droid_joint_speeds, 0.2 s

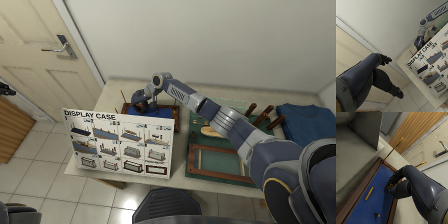R joints 4 52 -58 49 70 -58 -51, 555 64 869, 1 1 -100, 21 98 1, 4, tips 15 36 124, 23 55 125, 6 55 125, -10 41 59, -21 40 53. L joints 93 67 -44 102 98 -94 -27, 382 407 1192, 18 -11 -98, -85 49 -21, 96, tips 15 12 123, 21 -106 124, 4 -106 125, -13 -107 122, -28 -104 102. Torso joints 660. Base. Head -9 56. Camera 103 -8 1509, 54 -8 -83, -15 -99 0

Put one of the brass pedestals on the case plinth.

[-0.05, -0.04, 0.03, -0.14, 0.03, 0.08, -0.13, 1.00, 0.000, 0.000, 0.000, 0.000, 0.000, 0.000, 0.000, 0.000, 0.000, 0.000, 0.000, 0.000, 0.000, 0.000, 0.000, 0.00, 0.00, 0.00, 0.00, 0.00, 0.00, 0.00, 0.00, 0.000, 0.000, 0.000, 0.000, 0.000, 0.000, 0.000, 0.000, 0.000, 0.000, 0.000, 0.000, 0.000, 0.000, 0.000, 0.000, 0.000, 0.000, 0.00, 0.00, 0.00]
